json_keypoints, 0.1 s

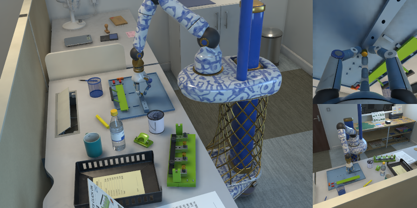R 399 -171 52, -1 0 -100, 100 0 -1, 21, tips 0 -18 147, 16 9 146, -16 9 147. Base. Camera 635 1588 1106, -15 -83 -54, -97 22 -6
{"arm": {"points": [400.4, -170.6, 172.4, 378.4, -171.0, 52.7, 419.5, -170.8, 52.2], "thumb": [0.0, -18.5, 146.8], "index": [15.7, 9.1, 146.4], "middle": [-16.5, 9.4, 147.0]}, "base": [0.0, 0.0, 0.000]}

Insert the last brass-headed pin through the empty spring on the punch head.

{"arm": {"points": [400.5, -170.6, 172.1, 383.8, -171.0, 52.3, 414.2, -170.9, 52.0], "thumb": [0.0, -12.6, 146.8], "index": [11.7, 7.1, 147.3], "middle": [-11.5, 6.5, 147.0]}, "base": [0.1, -0.1, 0.000]}
